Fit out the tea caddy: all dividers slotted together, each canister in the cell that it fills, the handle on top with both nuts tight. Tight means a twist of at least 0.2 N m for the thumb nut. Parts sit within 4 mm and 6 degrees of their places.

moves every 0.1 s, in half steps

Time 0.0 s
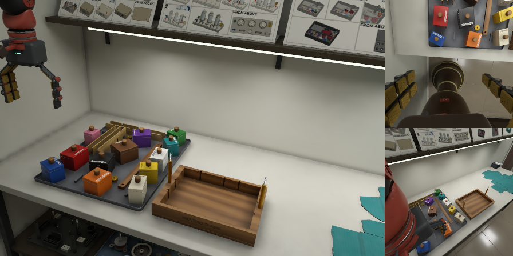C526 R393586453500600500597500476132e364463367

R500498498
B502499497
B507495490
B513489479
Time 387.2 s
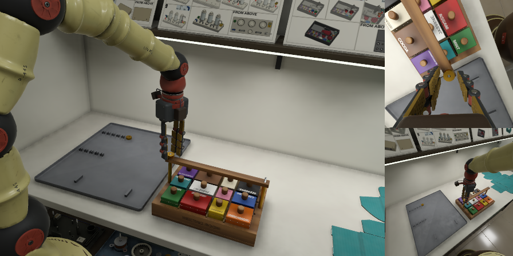C526 R490624462500600501433501426037e432510385

R498496496500432498500
R500498498500434498500
R500498498500434500500
R500496498500434500500
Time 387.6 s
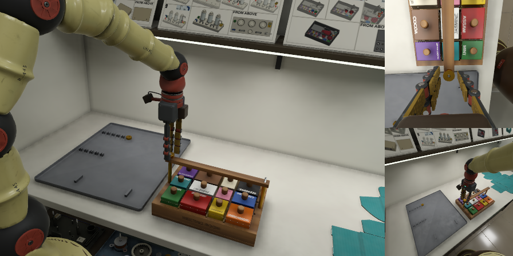C526 R489624462500600501473501404037e432510385

R500496496500432500500
R500496496500434500500
R500498496500434500500
R500498498500434500500
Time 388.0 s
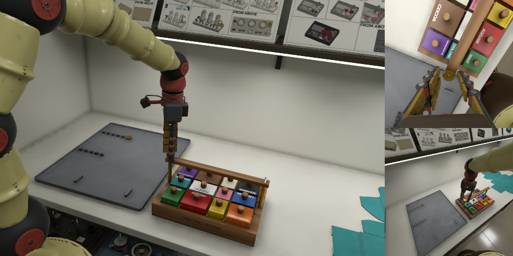C526 R490624462500600501519501402037e433510385

R500498496500432498500
R500496496500432498500
R500496496500434500500
R500496498500434500500
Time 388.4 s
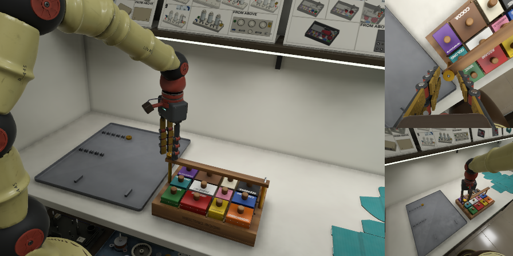C526 R490624462500600501561501421037e433510385

R500498498500434500500
R498498498500434500500
R498496496500434500500
R498496496500434500500
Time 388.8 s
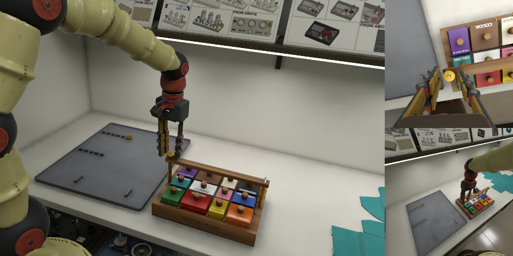C526 R489624462499600501590501457037e433511385

R500496496500432500500
R500498498500432500500
R500498498500448498500
R500496498500472498500
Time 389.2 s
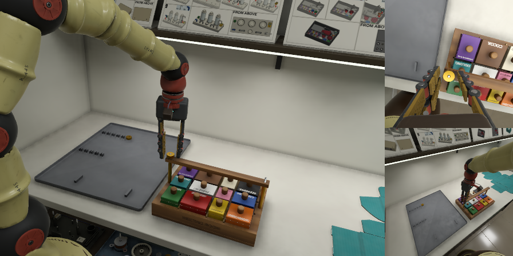C526 R490624462500600500600500496037e433511385

hold
hold
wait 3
R498498496
hold
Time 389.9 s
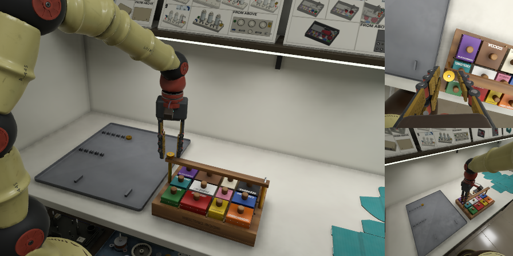C526 R489624462500600500600500497037e433511385

hold
hold
R500496498502500500462
hold
hold
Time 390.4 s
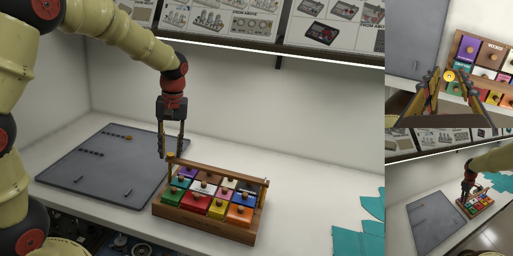C526 R489624462500600501600500497037e432510385

hold
hold
hold
hold
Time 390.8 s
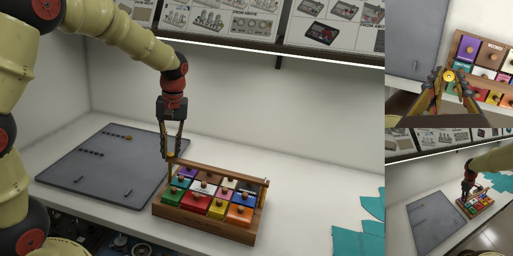C526 R490624462500600501600500497024e432510385

hold
hold
hold
hold
hold
hold
hold
hold
R500498496
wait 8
R500496496
hold
hold
R500496496500518502500
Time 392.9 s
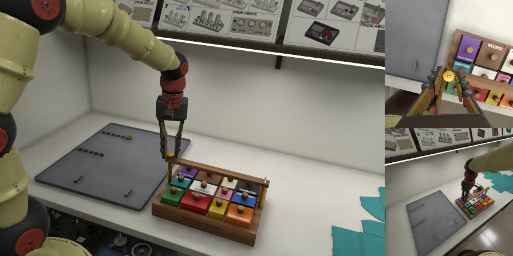C526 R490624462500600501600500497023e432510385

R500496498500550502500
R500496498500576502500
R500496498500586500500
R500496498500586500500
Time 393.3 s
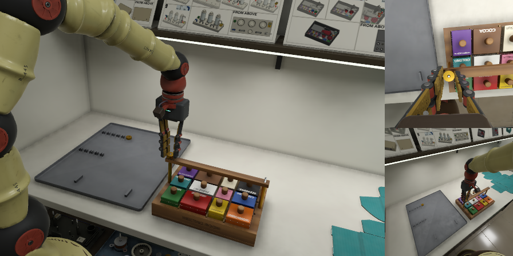C526 R490624462500600501589501455023e433511385

R500496498500586500500
R500496498500586500500
R500496498500586500500
R500496496502586500500
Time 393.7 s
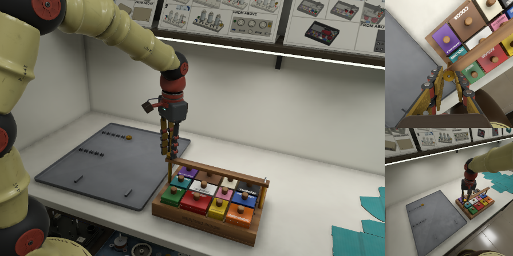C526 R490624462500600501548501412023e433511385

R500496496502586500500
R500496498502586500500
R500496498500586502500
R500496498502586502500
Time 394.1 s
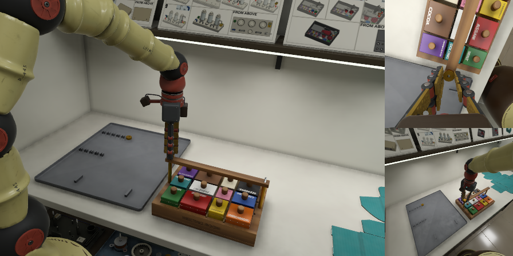C526 R490624462500600501491501400023e433510385

R500496498502586500500
R498496496500586500500
R498496496500586500500
R498496496500586500500
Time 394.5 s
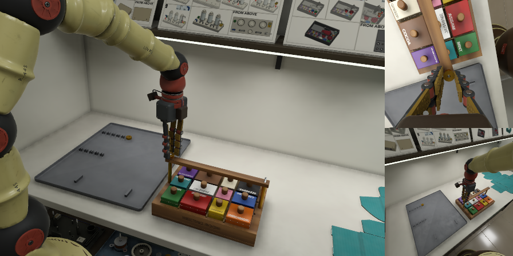C526 R489624462501600501436501423023e432510385

R500496496500586500500
R500496496502586500500
R500496496502586500500
R500496496500588500500
